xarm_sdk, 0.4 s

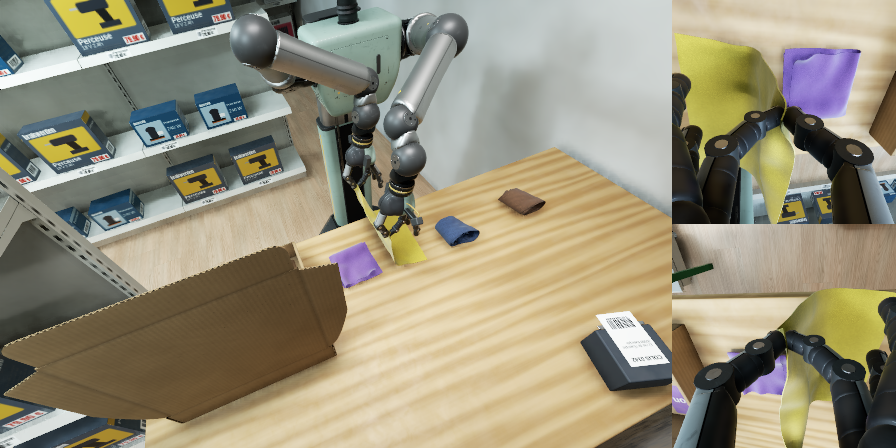R 384 -142 158, 0 -19 -98, 0 98 -19, 0, tips 0 -6 145, 23 78 145, 0 6 148, -23 78 145. L 609 -142 158, 0 -20 -98, 0 -98 20, 0, tips 0 7 146, 23 -77 145, 0 -5 148, -23 -77 145. Base. Camera 1082 -391 805, -65 15 -74, 35 93 -12
right.set_servo_cartesian([383.8, -142.1, 157.9, -168.8, -0.1, -180.0])
right.set_gripper_position(0)
right.move_thumb(0.0, -6.5, 145.3)
right.move_index(23.0, 77.9, 144.8)
right.move_middle(0.0, 5.9, 147.7)
right.move_ring(-23.0, 77.7, 145.2)
left.set_servo_cartesian([609.1, -141.7, 158.1, 168.6, 0.1, 0.0])
left.set_gripper_position(0)
left.move_thumb(0.0, 7.5, 146.0)
left.move_index(23.0, -77.3, 145.4)
left.move_middle(0.0, -5.3, 148.2)
left.move_ring(-23.0, -77.3, 145.4)
base.move(0.0, 0.0, 0.0)

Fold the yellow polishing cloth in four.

right.set_servo_cartesian([383.7, -169.4, 133.6, -165.5, -0.2, -180.0])
right.move_thumb(0.0, 5.9, 140.1)
right.move_index(23.0, 77.8, 144.5)
right.move_middle(0.0, -13.2, 138.0)
right.move_ring(-23.0, 78.3, 144.8)
left.set_servo_cartesian([608.6, -168.3, 134.9, 165.8, -0.4, -0.1])
left.set_gripper_position(4)
left.move_thumb(0.0, -6.0, 139.8)
left.move_index(23.0, -77.3, 145.5)
left.move_middle(0.0, 15.0, 137.7)
left.move_ring(-23.0, -77.3, 145.5)
